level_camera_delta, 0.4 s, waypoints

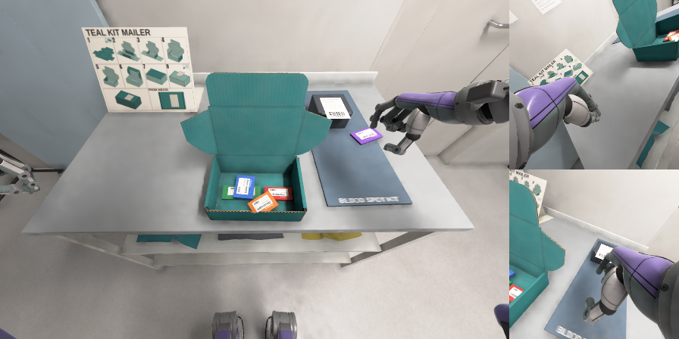R 276 294 297, -31 95 -3, -6 1 100, 35, tips 15 12 111, 15 81 112, 6 44 74, -10 40 66. L -467 331 188, 8 99 14, -44 16 -88, 0, tips 14 -46 123, 21 -51 124, 5 -47 123, -10 -43 56. Base. Head 0 54. Camera 1299, 0 81 58, 100 0 0

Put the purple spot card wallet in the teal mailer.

R499553500501500500501t500500500i500500500m500500500r500500500 L500554501501500500500t507464477i498517492m499515490r500501500 B500500500 E501500
